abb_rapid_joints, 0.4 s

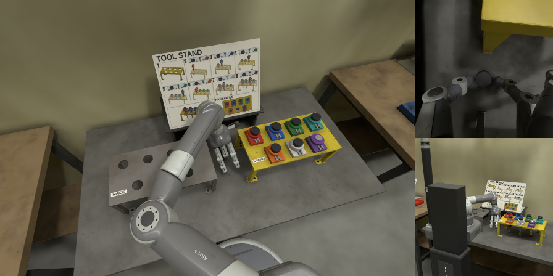R joints -49 102 -91 91 61 100 106, 653 -44 28, -1 -23 -97, -100 -2 2, 47, tips 0 -36 176, 30 125 157, 0 34 178, -30 122 159. Torso joints 749. Base. Camera 222 151 839, 52 -14 -84, -27 -96 0
MoveAbsJ [-48.6,102.1,-91.3,91.4,61.0,99.7,106.0], vmax, fine, tool0;
g_MoveTo 47.4;
Set_thumb [0.0,-36.5,176.1];
Set_index [30.3,124.8,156.6];
Set_middle [0.0,34.2,178.1];
Set_ring [-30.3,122.3,159.1];
Set_torso [749.5];
Set_base [0.0,0.0,0.0];

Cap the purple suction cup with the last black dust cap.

MoveAbsJ [-48.6,102.5,-91.0,91.2,61.5,99.4,106.3], vmax, fine, tool0;
g_MoveTo 47.3;
Set_thumb [0.0,-35.6,175.4];
Set_index [30.3,124.5,157.2];
Set_middle [0.0,34.2,178.5];
Set_ring [-30.3,125.9,155.6];
